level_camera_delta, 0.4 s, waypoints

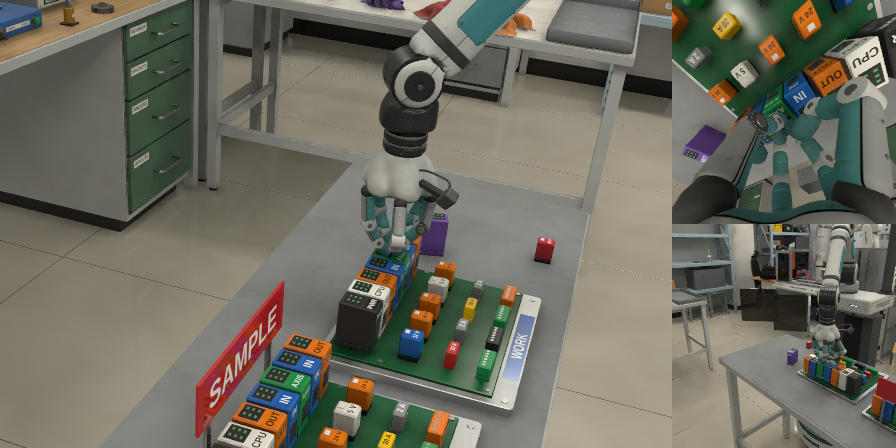R 128 594 1104, 0 100 0, -95 0 33, 1, tips 0 -7 147, 26 -9 109, 5 6 146, -10 3 146, -25 -8 108. Base. Camera 685, 4 46 89, 100 -8 0

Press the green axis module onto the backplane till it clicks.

R502515500500500500499t500500500i500500500m499500499r501500500l500500501
